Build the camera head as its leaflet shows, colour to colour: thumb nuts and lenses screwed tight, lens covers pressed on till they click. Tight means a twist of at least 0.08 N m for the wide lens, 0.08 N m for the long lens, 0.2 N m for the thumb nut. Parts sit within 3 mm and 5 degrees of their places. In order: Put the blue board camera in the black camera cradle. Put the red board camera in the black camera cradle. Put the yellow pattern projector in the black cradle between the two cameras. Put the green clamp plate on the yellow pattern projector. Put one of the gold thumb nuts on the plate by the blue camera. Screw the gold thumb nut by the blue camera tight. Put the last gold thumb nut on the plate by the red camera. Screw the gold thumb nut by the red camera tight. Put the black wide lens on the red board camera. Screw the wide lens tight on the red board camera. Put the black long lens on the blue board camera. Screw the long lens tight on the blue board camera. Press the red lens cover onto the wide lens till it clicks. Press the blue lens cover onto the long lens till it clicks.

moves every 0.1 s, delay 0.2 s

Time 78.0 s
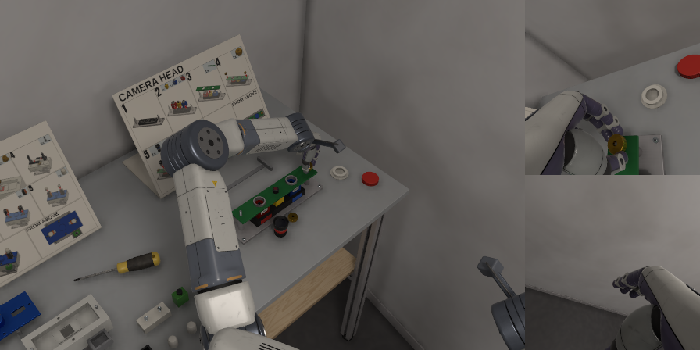C546 R613707350500600500596500530096t515488623i521606624m504606625r487607622l472604602e601676261 L536756508500600500453499412018t515471624i524438626m507437625r490460558l479460552e469677433

L499500500500540500500m499507497r499499499l500499499
L499500500500542500500
L500499500500546500500
L500499501500545500500t500487496r500498499
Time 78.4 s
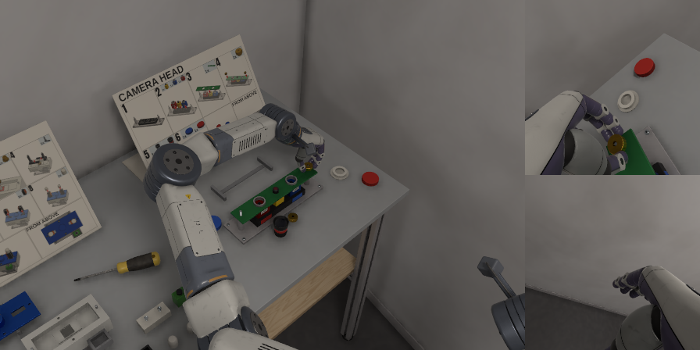C546 R613707350500600500596500530096t515488623i521606624m504606625r487607622l472604602e601676261 L536756508500600500414500450018t515470624i524438626m506437625r490459556l478459551e460696437

L500499501500540500500
L499499501501535500500
L499499501501532501500
L499500500500524501500t498485496i499508498
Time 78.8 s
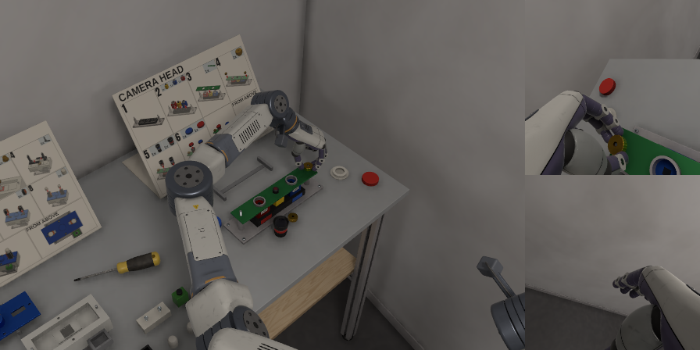C546 R613707350500600500596500530096t515488623i521606624m504606625r487607622l472604602e601676261 L536756508500600501400500504018t516471624i524438625m506438625r490457556l478458551e471713443

L499500500499512501500e529516504
hold
L499500500
hold
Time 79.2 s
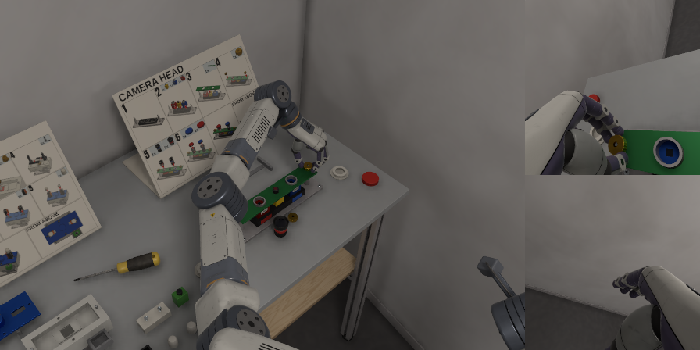C546 R613707350500600500596500530096t515488623i521606624m504606625r487607622l472604602e601676262 L536756508501600500404501526018t515471624i524439626m506439625r490457556l478458551e483721445

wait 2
Lt500486496m501505498
L499500501500498500500t500493498i499503499m500502499
L499500501500495500500t500501500i500499500m499500500
L499499501500487500500t500503500i500498500m499498500
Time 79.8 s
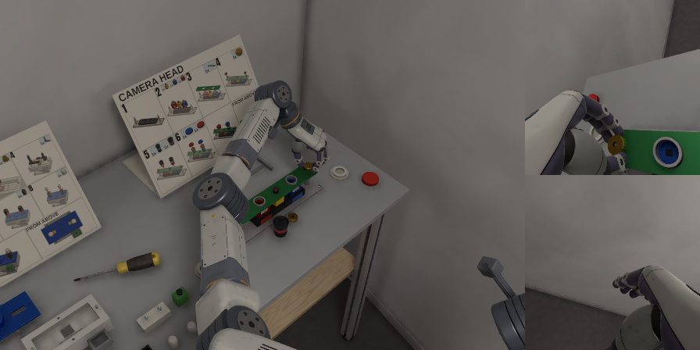C546 R613707350500600500596500530096t515488623i521606624m504606625r487607622l472604602e601676262 L536756508500600500403500526018t515471624i524439626m506438625r490457556l478458551e482721445

L500499501501479500500t500505500i500496500m500496500
L500499500501467500500t500505500i500492500m501494500r500502502l500501502e454449489
L500500499500458500500t500502500i499493499r500501504l500501503
L498501499499453499500i499496499r500503505l501502506e470442481
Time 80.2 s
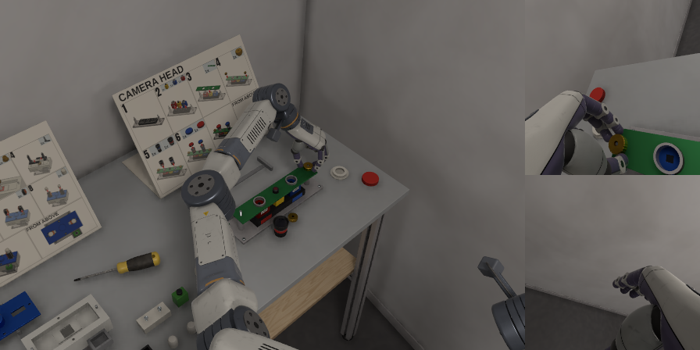C546 R613707350500600500596500530096t515488623i521606624m504606625r487607622l472604602e601676262 L535756509499600501400499505026t514475624i524434626m505435625r490457556l478458551e470711442

L499502499500454499500i500500499r500501506l500500504
L500501500500455499500i500502500l500500502
L500500500500457499500r500500504l500500502
L500499500500458499500r500500502e535441486
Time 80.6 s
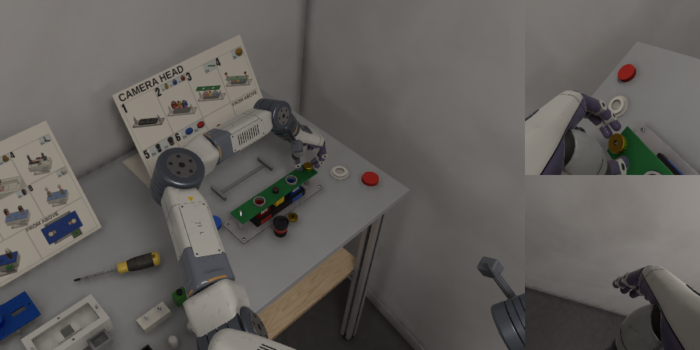C546 R613707350500600500596500530096t515488623i521606624m504606625r487607622l472604602e601676262 L535756508499600500416499445031t514476624i524430625m506431625r490460562l478460556e462689436

L501499499501459500500r500500502
L502500499501459500500l500500501
L502501499500458499500r500500501
L502501500500453499500l501500501e569479487
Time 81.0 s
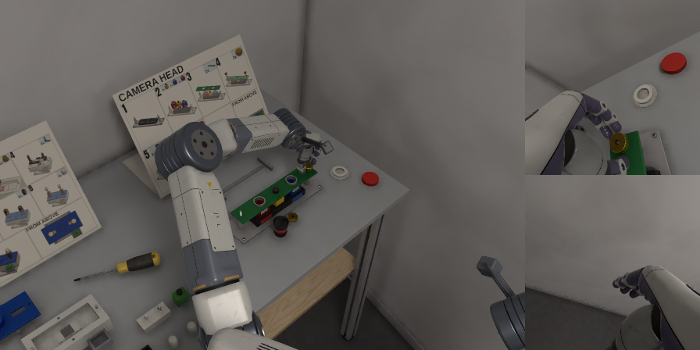C546 R613707350500600500596500530096t515488623i521606624m504606625r487607622l472604602e601676262 L535756508499600500460500408030t515476624i523431625m506431625r490460565l478460558e482666430

L501501500500449500500e549498497
L500500501500446500500e529514508
L499500501500445500500l500501501e518524515
L498499501500444500500
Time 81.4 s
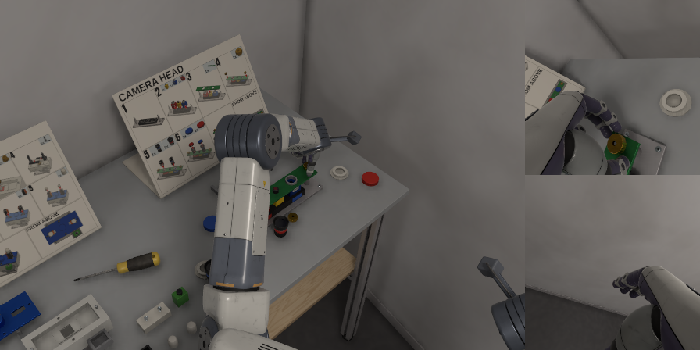C546 R613707350500600500596500530096t515488623i521606624m504606625r487607622l472604602e601676262 L536756508500600500524500403030t514476624i523431625m506431625r490460566l479460559e502663428

L499500501500445500500
L500500500500446500500
L500500500499449500500
L499500500499467500500
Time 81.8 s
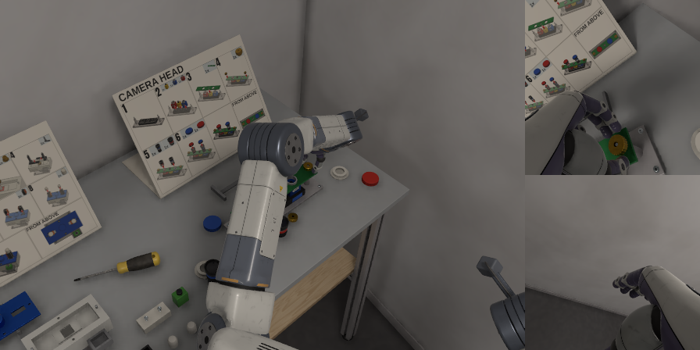C546 R613707350500600500596500530096t515488623i521606624m504606625r487607622l472604602e601676261 L536756508500600501584500446030t514476624i523431625m506431625r490460566l479461560e515675433

L499501500499486500500
hold
hold
hold
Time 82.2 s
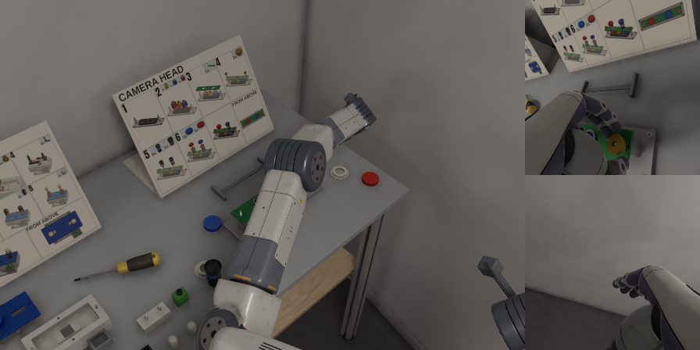C546 R613707350500600500596500530096t515488623i521606624m504606625r487607622l472604602e601676262 L536756508500600500598500482030t514476624i523431625m506431625r490460566l479461560e520684435

hold
Lt501495500i500504500m500504500
L499499500500502499500
L499499500500503499500i500504500m500505500
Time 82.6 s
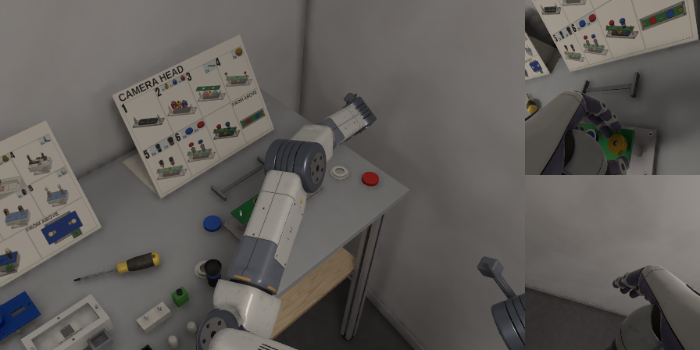C546 R613707350500600500596500530096t515488623i521606624m504606625r487607622l472604602e601676261 L536756508500600500598500482030t515476624i523431625m506431625r490460566l479461560e520684435

L500499500500505500500t500496500i500504500m500505500
L500500500500508501500t500501500i500504500m500505500
L500500500500512500500i500505500m500505500
L500500500500519500500t500496499i500501499m500501499
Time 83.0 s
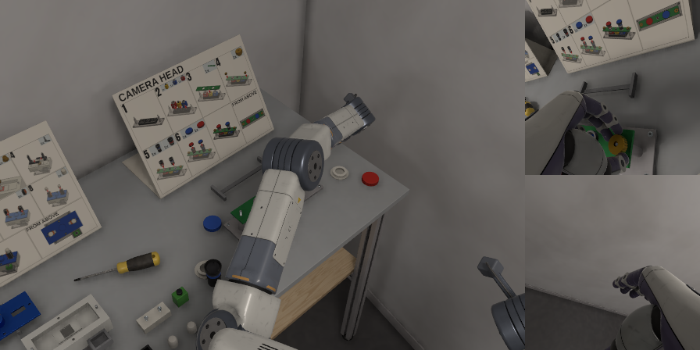C546 R613707350500600500596500530096t515488623i521606624m504606625r487607622l472604602e601676261 L535756508500600500597500475021t515472625i524436625m506437626r490460566l479461560e519682435

L500500500500527500500t500489498i499502499m500502499r500500498l500499498e483476493
L501500500500541500500t501483496i499504498m500504498r500500497l501500497
L500499501500552500500i499506499m500505498l501499497
L499500500500558499500i499507498m500507497r500500497l501499497e449475492
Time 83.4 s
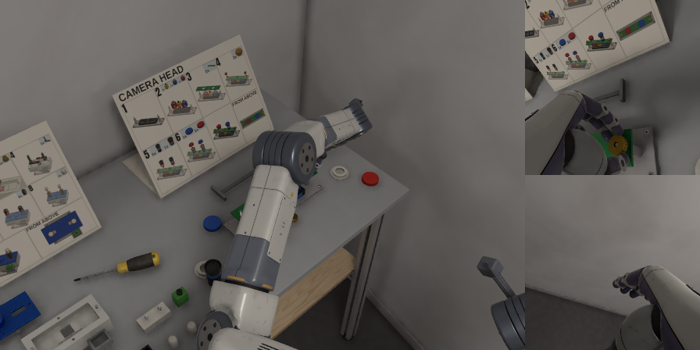C546 R613707350500600500596500530096t515488623i521606624m504606625r487607622l472604602e601676261 L535756508500600499586500449019t516472624i523437625m506438625r490460565l478461559e511673432

L499500500500559499500r500500497
L500500500500557499500r500500497l500500498
L500500500500554500500t500485496r500500497l500500498e441510503
L500500500501549500500
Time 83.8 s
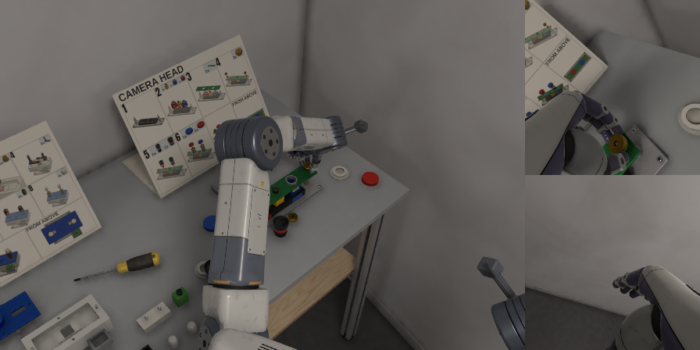C546 R613707350500600500596500530096t515488623i521606624m504606625r487607622l472604602e601676261 L535756508500600499524499403018t516471624i524437625m506438625r490460561l479460555e490667431

L500499500501543499500t499486496i499508498r500499497l500499498
L500500500500540499500
L500500501500540500500
L499500500500540501500r499499499l500499499
